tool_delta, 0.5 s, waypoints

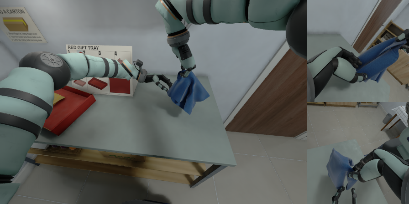R 110 248 380, 6 91 42, 39 36 -85, 0, tips 16 27 105, 17 41 105, 2 38 105. L 58 347 413, 66 31 -68, -64 -23 -73, 24, tips 13 -21 105, 18 -58 105, 4 -58 105. Base. Head 8 36. Camera 1314, -2 73 68, 100 3 0

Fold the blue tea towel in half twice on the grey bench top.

R500500500500499501500t498523491i499486493m502495496 L500499514500500500499t500500500i500500500m500500500 B500500500
